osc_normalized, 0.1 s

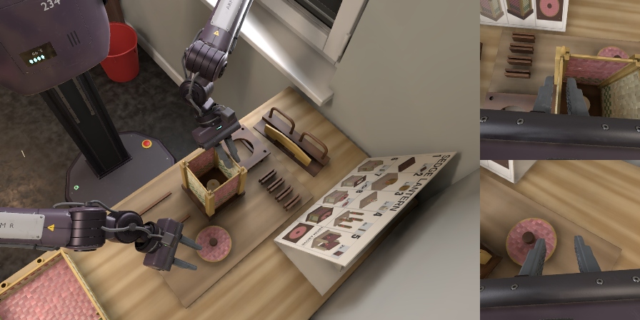R 623 -7 85, 56 43 -70, 61 -79 0, 39. L 501 210 160, 68 0 -74, 0 -100 0, 18. Base. Camera 786 -74 943, -31 34 -89, 64 76 7

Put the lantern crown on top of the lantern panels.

[0.000, 0.000, 0.000, 0.000, 0.000, 0.000, 0.29, -0.008, 0.012, 0.087, 0.001, 0.003, -0.013, 0.24, 0.000, 0.000, 0.000]
